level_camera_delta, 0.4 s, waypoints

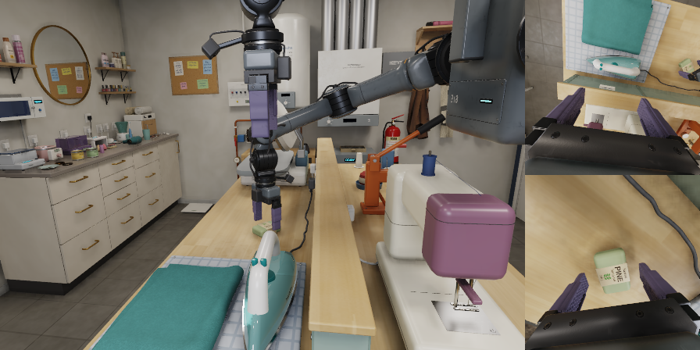R 0 412 999, 0 100 0, 58 0 -81, 91. L 3 60 579, 0 100 0, 17 0 99, 94. Base. Camera 452, -1 25 97, 100 3 0

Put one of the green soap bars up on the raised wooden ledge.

R497523500500500500491 L500500500 B500500500
